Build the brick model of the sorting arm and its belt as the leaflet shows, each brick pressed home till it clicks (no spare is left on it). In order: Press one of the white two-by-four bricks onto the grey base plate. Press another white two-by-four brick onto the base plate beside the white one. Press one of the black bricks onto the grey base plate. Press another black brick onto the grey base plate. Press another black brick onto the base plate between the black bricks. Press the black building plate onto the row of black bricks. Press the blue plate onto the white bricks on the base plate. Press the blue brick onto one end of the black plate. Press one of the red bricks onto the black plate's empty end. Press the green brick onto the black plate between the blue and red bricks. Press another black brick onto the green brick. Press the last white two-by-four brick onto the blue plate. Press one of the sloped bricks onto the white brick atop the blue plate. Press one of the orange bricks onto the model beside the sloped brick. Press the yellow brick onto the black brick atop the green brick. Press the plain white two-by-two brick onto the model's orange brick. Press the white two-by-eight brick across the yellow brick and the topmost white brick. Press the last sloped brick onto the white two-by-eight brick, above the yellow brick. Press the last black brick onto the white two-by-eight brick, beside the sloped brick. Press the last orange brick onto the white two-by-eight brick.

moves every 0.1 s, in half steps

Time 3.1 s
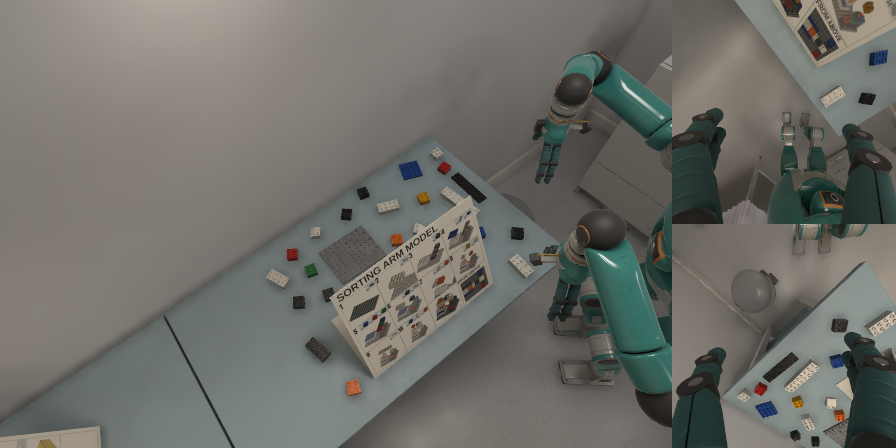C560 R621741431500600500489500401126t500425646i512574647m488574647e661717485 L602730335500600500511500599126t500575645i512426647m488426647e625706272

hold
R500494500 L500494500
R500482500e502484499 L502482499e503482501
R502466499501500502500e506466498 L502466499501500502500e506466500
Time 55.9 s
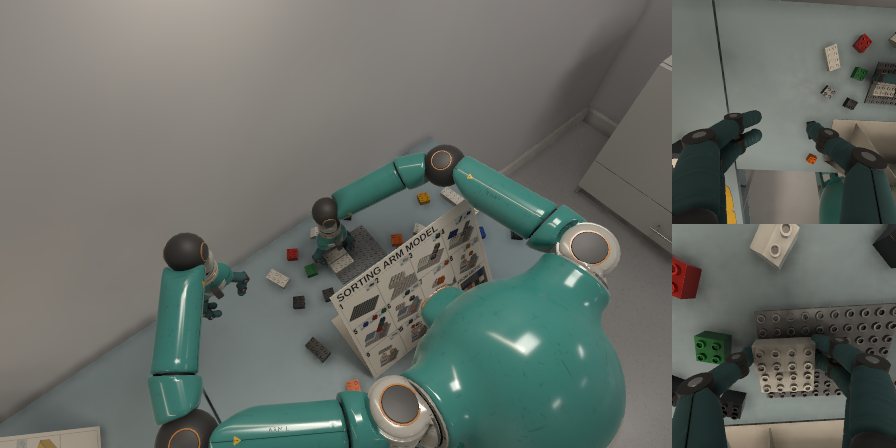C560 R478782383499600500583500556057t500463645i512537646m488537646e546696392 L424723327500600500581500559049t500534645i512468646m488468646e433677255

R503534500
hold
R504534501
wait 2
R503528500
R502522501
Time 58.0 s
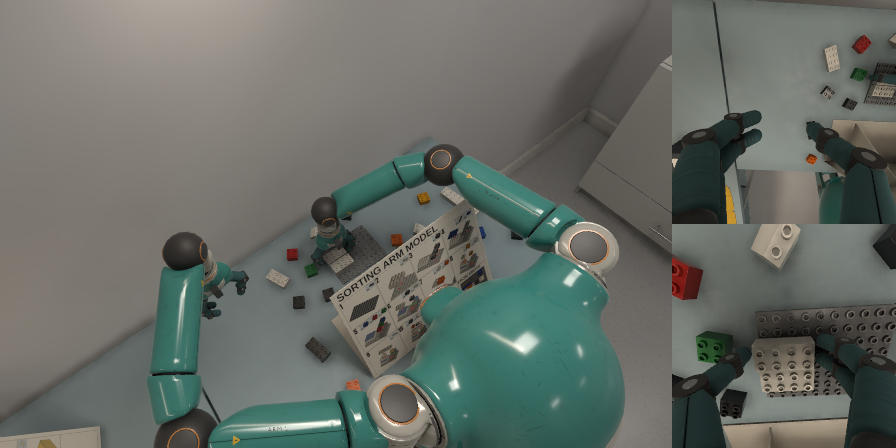C560 R477781383500600500583500556072t500455645i512544646m488544646e547696393 L423722328500600500581500559049t500534645i512468646m488468646e433677255

R498498499
R500494497
R501492498
R503492500
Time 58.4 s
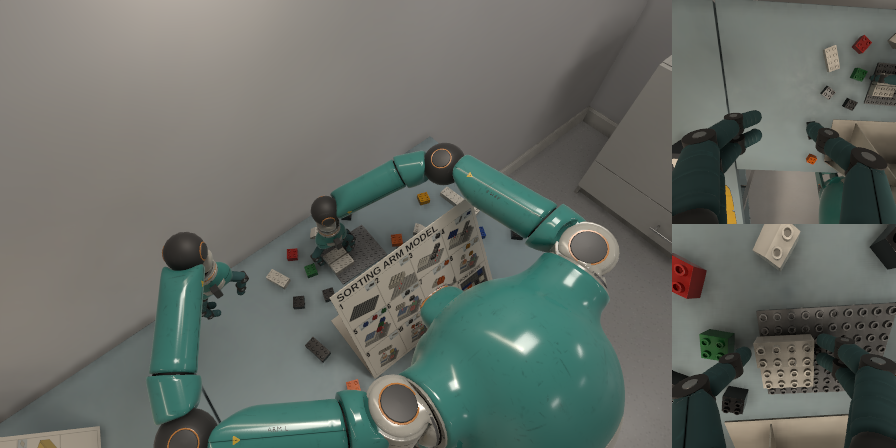C560 R477780383500600500583500556072t500455645i512544646m488544646e547695393 L423722328500600500581500559049t500534645i512468646m488468646e433677255

hold
hold
Rt500505500i500496500m500495500
Ri500495500
Rt500505500i500495500m500495500
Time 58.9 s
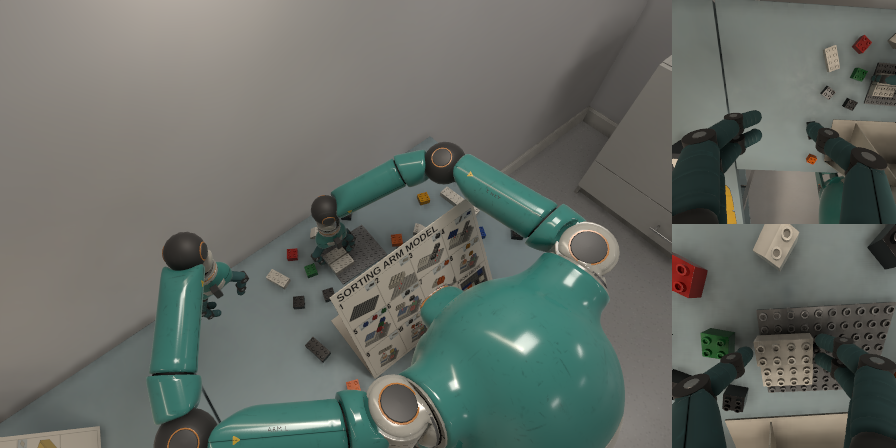C560 R478780383500600500583500556066t500458645i512541646m488541646e547695393 L423722328500600500581500559049t500534645i512468646m488468646e433677255

Rt500505500i500495500m500495500
Rt500505500i500495500m500495500
Rt500500501i500499500
Rt500510499i500493499m500493500
Rt500521496i500485498m500485498
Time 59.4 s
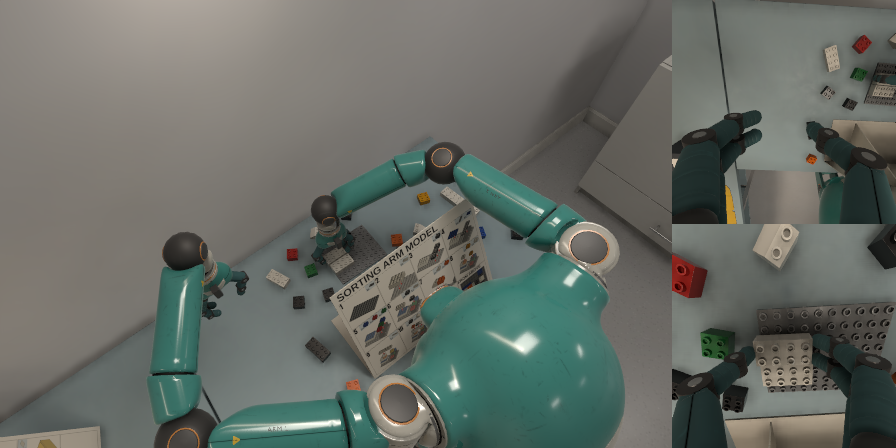C560 R478780383500600500583500556059t500461646i512538646m488537646e547695393 L423722328500600500581500559049t500534645i512468646m488468646e433677255

Rt500531492i500478496m500479496
R500500500t500529492m500478496
R501498498t500530491i500476495m500476495
hold
R502498501
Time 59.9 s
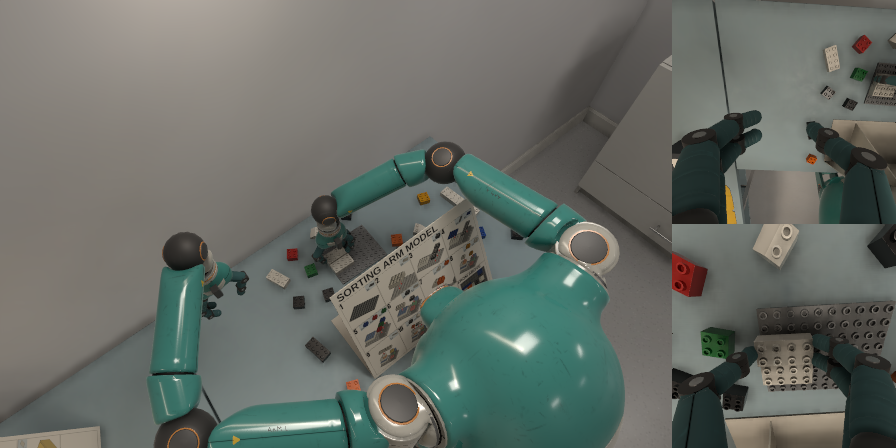C560 R478779382500600500583500556057t500463645i512537646m488537646e547694393 L423722328500600500581500559049t500534645i512468646m488468646e433677255

hold
R502500501
hold
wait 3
R501502498
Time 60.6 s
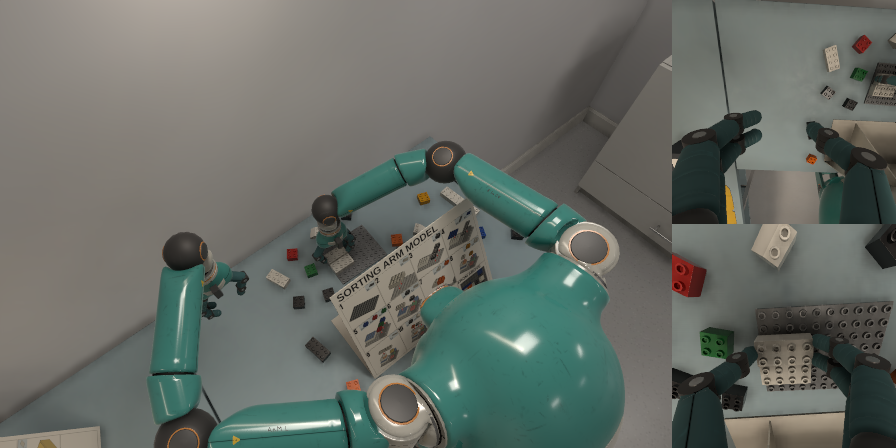C560 R478779383500600500583500556057t500463645i512537646m488537646e547694393 L423722328500600500581500559049t500534645i512468646m488468646e433677255

hold
hold
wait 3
R501502498
hold
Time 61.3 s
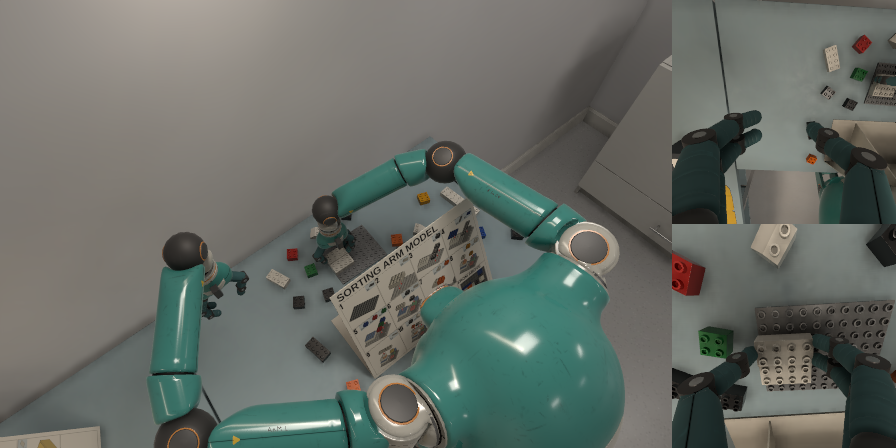C560 R478780382500600500583500556057t500463645i512537646m488537646e547694393 L423723328500600500581500559049t500534645i512468646m488468646e433677255

R500504500
R500504500
R500504500
R500506500
R500508500
hold
R500510500
hold
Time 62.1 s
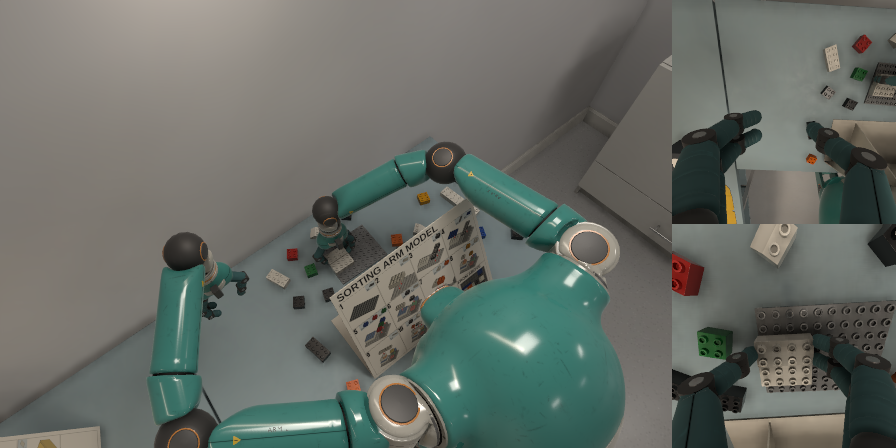C560 R478780382500600500583500556057t500463645i512537646m488538646e547695393 L423723328500600500581500559049t500534645i512468646m488468646e433677255

hold
R500514500
R500516500
R500520500
R500522500
R500524500
R500526500
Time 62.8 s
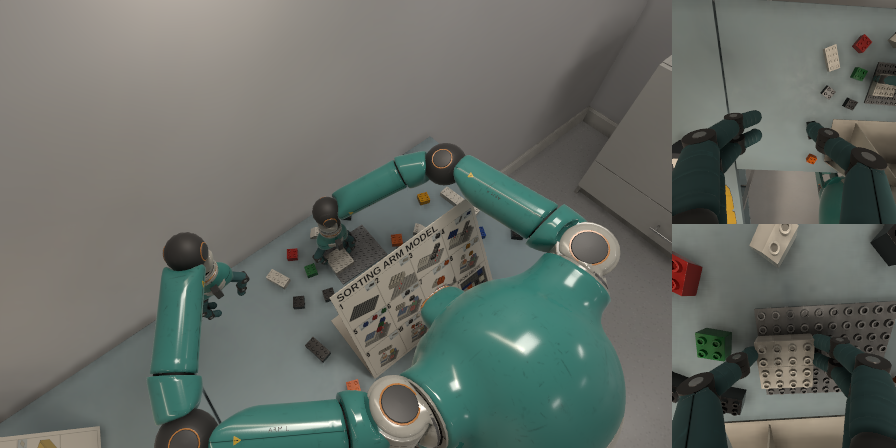C560 R478781382500600500583500556057t500464645i512538646m488538646e547696393 L424723328500600500581500559049t500534645i512468646m488468646e433677255

R500528500
R500528500
R500532500
R502534501
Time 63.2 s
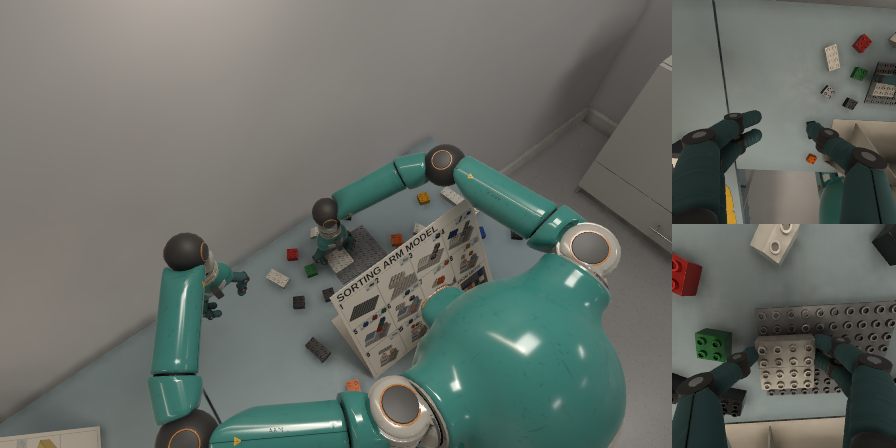C560 R478781382500600501583500556057t500464644i512539646m488539646e546696392 L424723327500600500581500559049t500534645i512468646m488468646e433677255

hold
hold
R502532501
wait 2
R502522501
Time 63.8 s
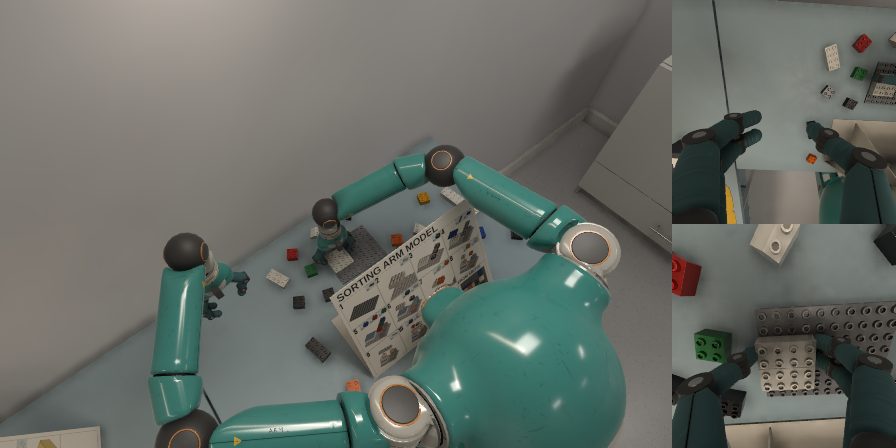C560 R478782382500600501583500556057t500465644i512539646m488539646e546696392 L424723327500600500581500559049t500534645i512468646m488468646e433677255

R503514500
R503506500
R503500500t500521495i500481497m500481497
R503500500t500507499i500493500m500493500
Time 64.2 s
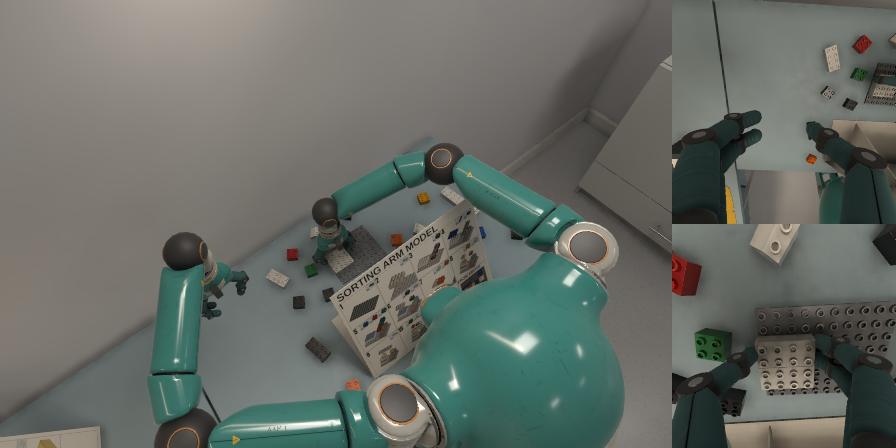C560 R478781382500600500583500556057t500464644i512539646m488539646e547696393 L423723328500600500581500559049t500534645i512468646m488468646e433678255

Rt500499500i500501500m500501500
R500500500t500499500i500502500m500502500
Rt500498500i500503500m500503500
Rt500497500i500504500m500504500
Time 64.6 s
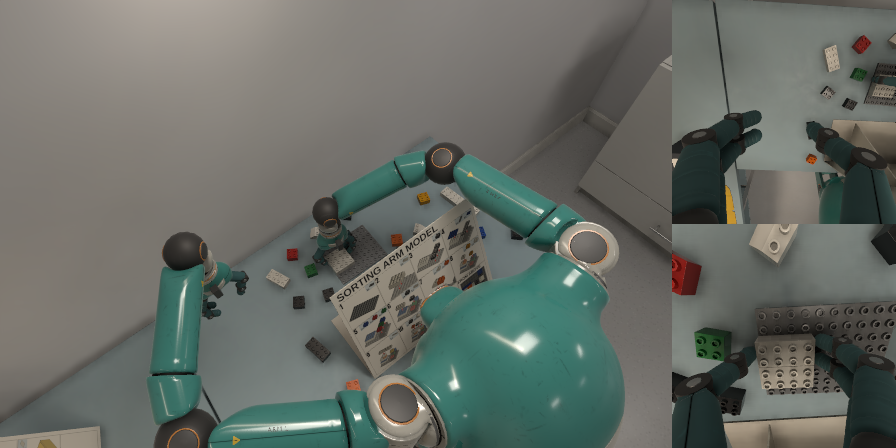C560 R478781382500600500583500556063t500461645i512541646m488541646e547695393 L423722328500600500581500559049t500534645i512468646m488468646e433677255

Rt500490500i500508500m500508500
Ri500506500m500506500
Rt500493501i500503500m500503500
hold
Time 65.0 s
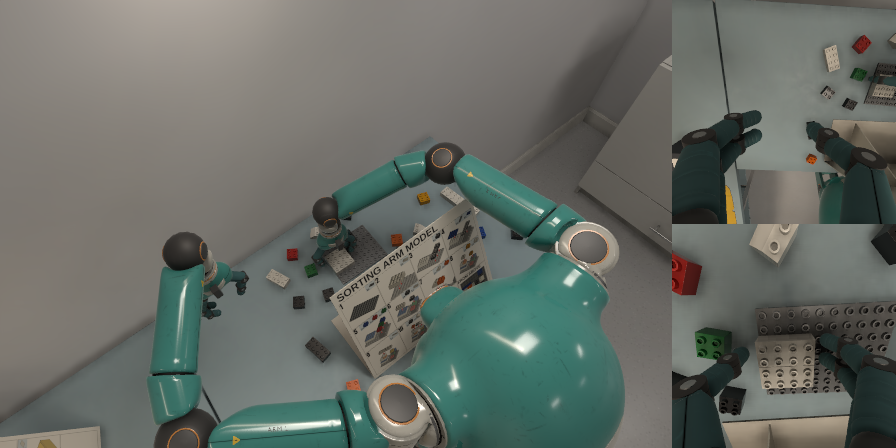C560 R478781382500600500583500556078t500451646i512547646m488547646e547695393 L423722328500600500581500559049t500534645i512468646m488468646e433677255

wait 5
R500504500
hold
hold
hold
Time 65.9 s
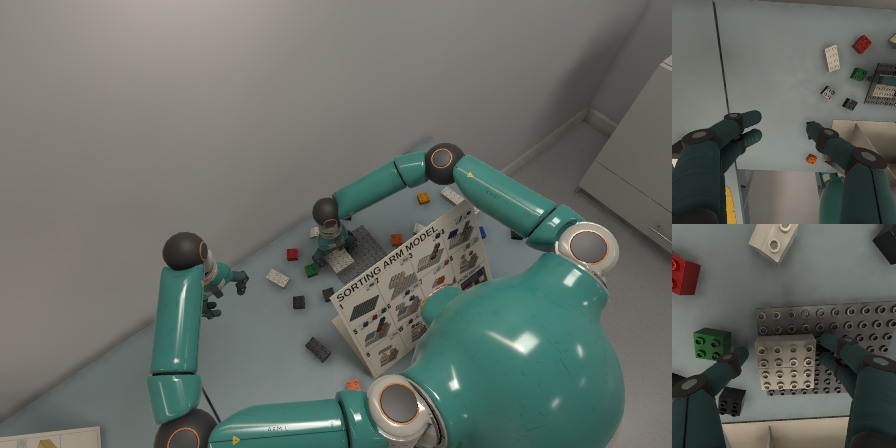C560 R478781382500600500583500556079t500451646i512547646m488547646e547696393 L423722328500600500581500559049t500534645i512468646m488468646e433677255

R500486500t500509500i500491500m500491500
R499472504t500513500i500488500m500488500
R502464514500506500500i500488500m500488500
R506464525500514500500i500494500m500494500
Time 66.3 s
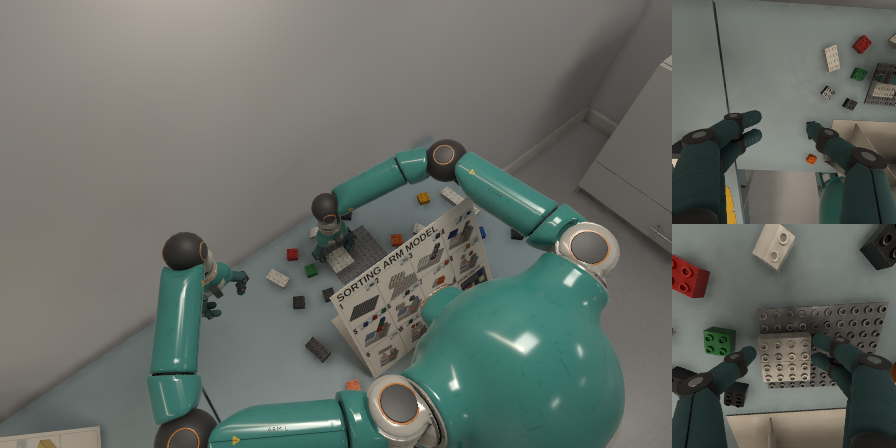C560 R478777383500600500584500555058t500462646i512537647m488537647e548693394 L423722328500600500581500559049t500534645i512468646m488468646e433677255

R510474543500524500500t500507499i500494500m500494500
R511488556500532500500t500503500i500497500m500497500
R513498562498534499500t500507498i500494499m500494499
R514500561498534499500t500517496i500486497m500486497
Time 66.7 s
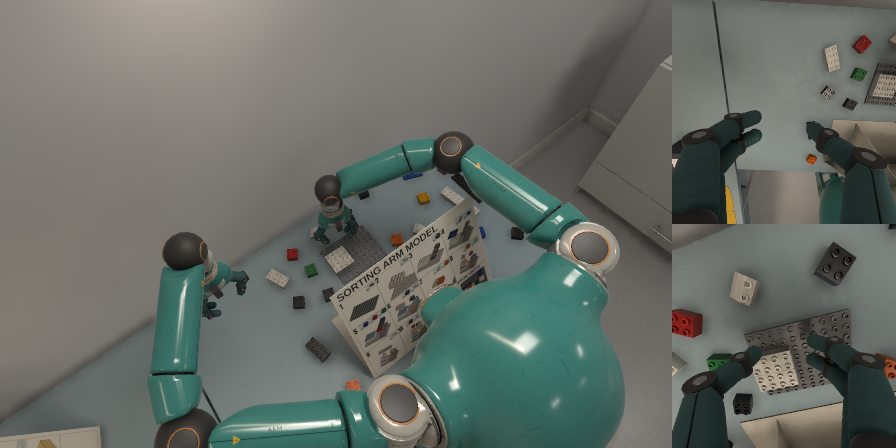C560 R481773394500600500593500536047t500468645i512532646m488532646e552691397 L423722328500600500581500559049t500534645i512468646m488468646e433677255

R516498562500536500500t500504500i500497500m500497500
R515496564500536500500t500496502i500502501m500502501
R513498562500534500500
R512500557501532498500t500494501
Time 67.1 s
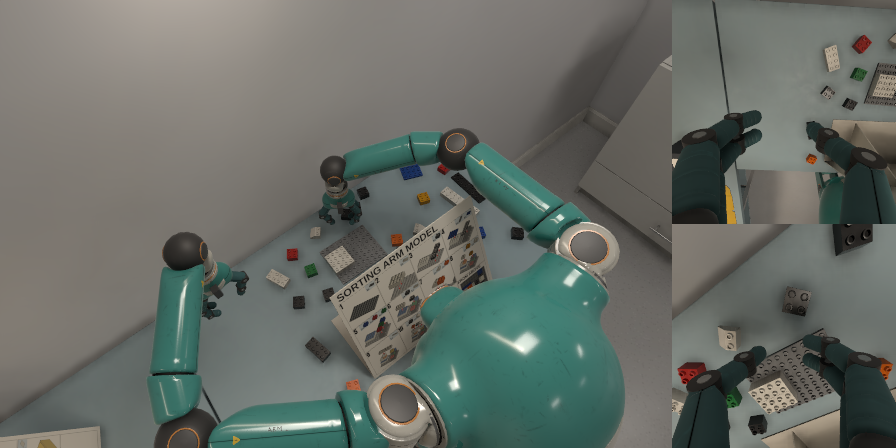C560 R484772408500600499600500510042t500470646i512529646m488529646e555692400 L423722328500600500581500559049t500534645i512468646m488468646e433677255

R511498548501528498500
R510500543500526500500i500501500
R506506535502520501500
R505512526502516501500
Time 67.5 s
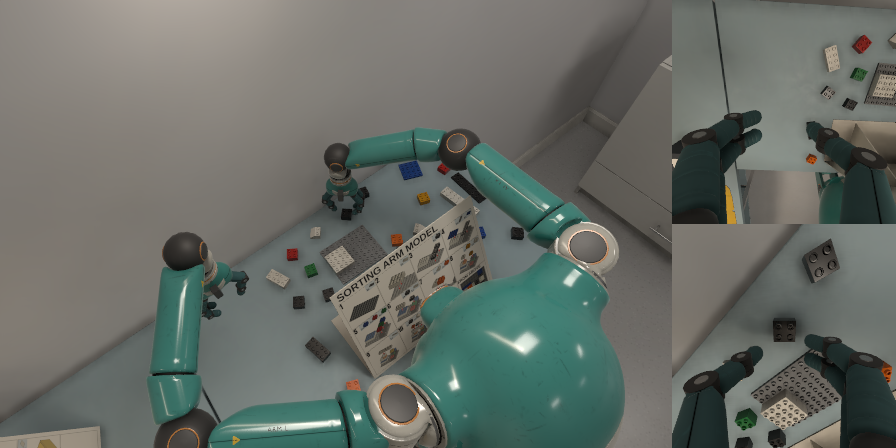C560 R486772418500600500600500491045t500468646i512531647m488530647e556694401 L423722328500600500581500559049t500534645i512468646m488468646e433677255

R502514514500508500500
R501514506
R500512500
hold
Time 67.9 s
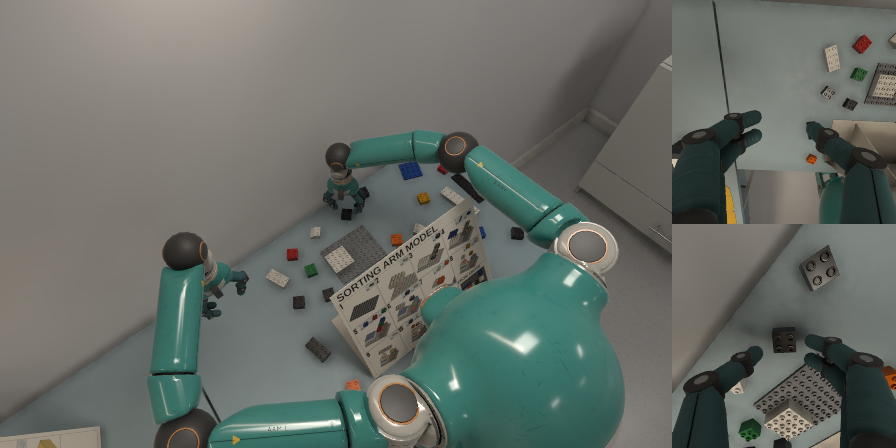C560 R486775420500600500599500487046t500468646i512531647m488530647e556696401 L423723328500600500581500559049t500534645i512468646m488468646e433677255

hold
R498502499
hold
hold
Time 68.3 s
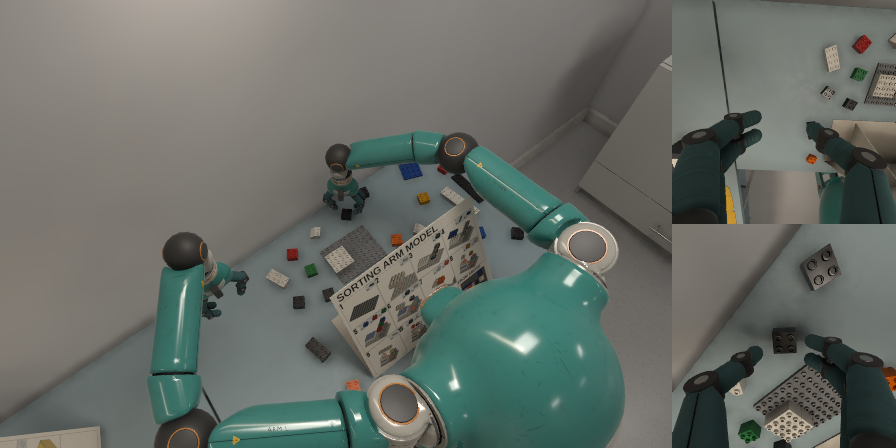C560 R486776419500600500599500487046t500468646i512531647m488530647e555696401 L423722328500600500581500559049t500534645i512468646m488468646e433677255

hold
hold
hold
R500498500
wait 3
R500508500
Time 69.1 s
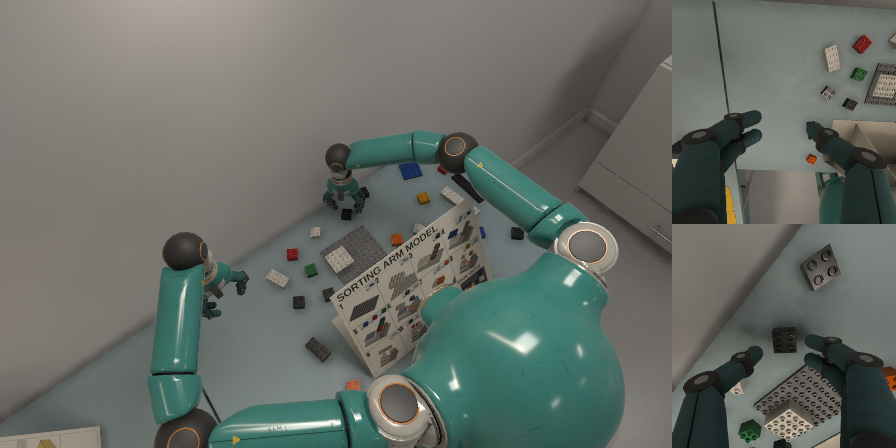C560 R486775419500600500599500487046t500468646i512531647m488530647e556696401 L423723328500600500581500559049t500534645i512468646m488468646e433677255

R500516500500502500500
R501522498
R501522498
R503518500
